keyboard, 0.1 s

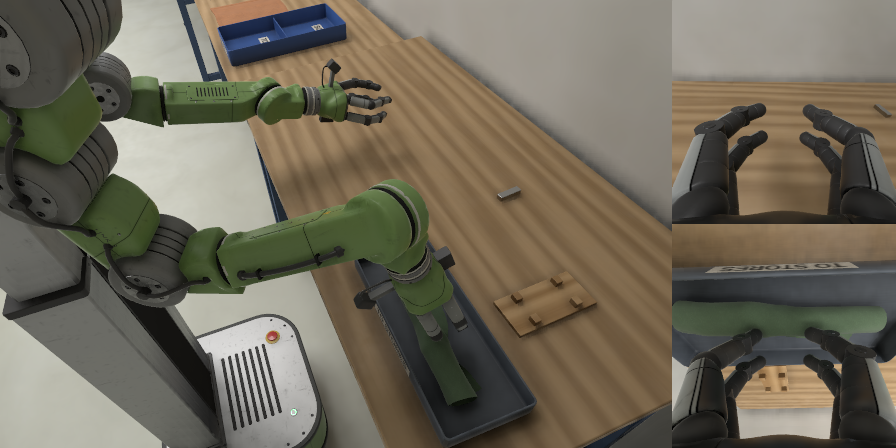R 110 583 352, 33 94 11, -32 0 95, 46, tips 18 -31 147, 18 31 147, -18 31 147, -18 -31 146. L 56 528 867, 92 26 31, 32 0 -95, 40, tips 18 28 147, 18 -28 147, -18 -28 147, -18 28 146. Base. Camera 1498, -6 73 68, 100 8 0

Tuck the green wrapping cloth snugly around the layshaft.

R> d2 w1
